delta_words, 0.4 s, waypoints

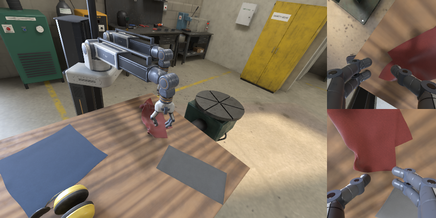R 65 524 572, 1 100 0, 99 -1 10, 36, tips 0 -27 145, 12 26 146, -12 26 146. L 48 505 866, -1 100 1, -24 1 -97, 32, tips 0 24 145, 12 -24 146, -12 -25 146. Camera 609, 8 60 80, 99 -14 0

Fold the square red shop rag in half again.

R right 11 down 9 away 5 tipright 1 open 1t500500500i500500500m500500500 L left 1 down 31 near 45 ccw 30 open 5t500503500i500498500m500499500
